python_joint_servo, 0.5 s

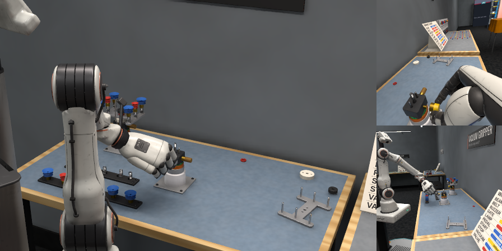R joints -54 -4 135 -85 72 157, 486 231 110, 61 25 -75, 38 -93 0, 5, tips 21 47 176, 22 84 178, 9 64 89, -15 60 80, -31 59 72. Torso joints 405. Camera -455 -955 917, 60 69 -41, 76 -65 1
arm.servo_j([-0.951, -0.074, 2.354, -1.477, 1.256, 2.732])
arm.gripper.move(0.005)
arm.move_thumb(0.021, 0.047, 0.176)
arm.move_index(0.022, 0.084, 0.178)
arm.move_middle(0.009, 0.064, 0.089)
arm.move_ring(-0.015, 0.060, 0.080)
arm.move_little(-0.031, 0.059, 0.072)
torso.move(0.405)

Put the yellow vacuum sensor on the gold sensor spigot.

arm.servo_j([-0.952, -0.058, 2.342, -1.482, 1.251, 2.747])
arm.gripper.move(0.000)
arm.move_thumb(0.023, 0.067, 0.170)
arm.move_index(0.025, 0.065, 0.171)
arm.move_ring(-0.015, 0.061, 0.079)
arm.move_little(-0.030, 0.059, 0.072)
